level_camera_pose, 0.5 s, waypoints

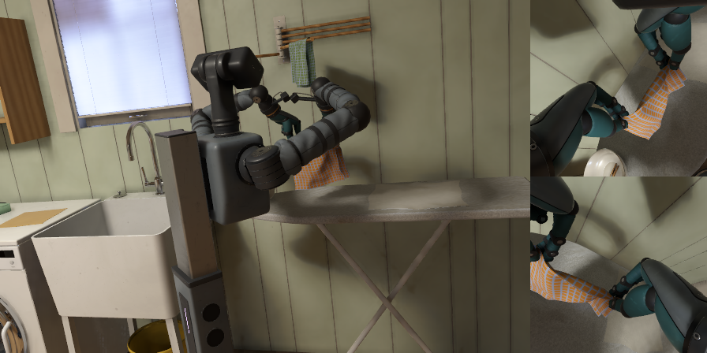R 199 260 1514, 1 100 1, 44 -2 90, 1, tips 14 34 126, 23 49 125, 6 51 127, -10 43 56, -22 42 51. L 72 261 1572, 7 99 -8, -74 0 -67, 0, tips 16 -39 126, 25 -53 126, 7 -52 126, -10 -43 56, -22 -42 51. Camera 1357, -3 22 97, 99 12 0
R550565629501600501544498590001t500500500i500500500m500500500r500500500l500500500 L518565643507599492426500433000t500500500i500500500m500500500r500500500l500500500

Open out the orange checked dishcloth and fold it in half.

R536560612500600500552500585000t502520494i498495498m499492495 L511560638500600499411500455000t501482494i497511496m499508496r499501501l501500501
